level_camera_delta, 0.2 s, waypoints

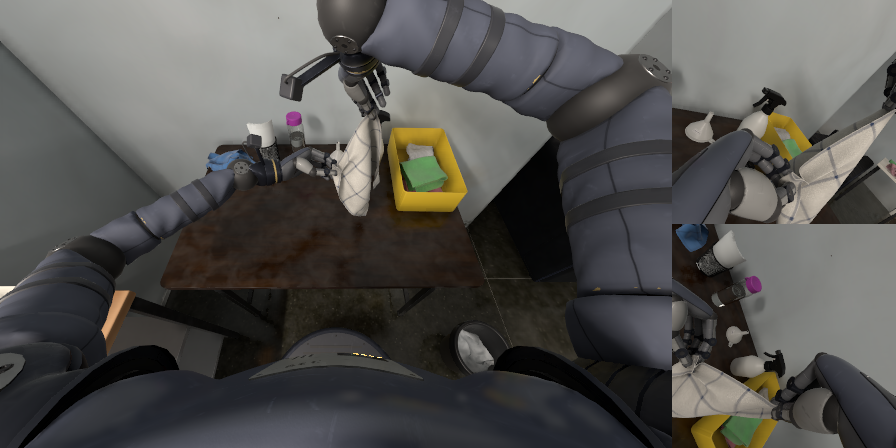R 68 255 429, 50 86 12, -31 5 95, 0, tips 16 43 126, 23 52 126, 4 48 126, -13 47 121, -28 49 109. L -6 416 429, 93 25 -27, -28 0 -96, 0, tips 16 -43 122, 21 -57 124, 4 -56 124, -12 -53 122, -28 -55 110. Base. Head 0 57. Camera 1300, 0 84 54, 100 0 0

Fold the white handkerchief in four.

R500500500t501519494i497489496m500495498r500500500l500500500 L500500500t500494498i500505498m500501499r500500500l500500500
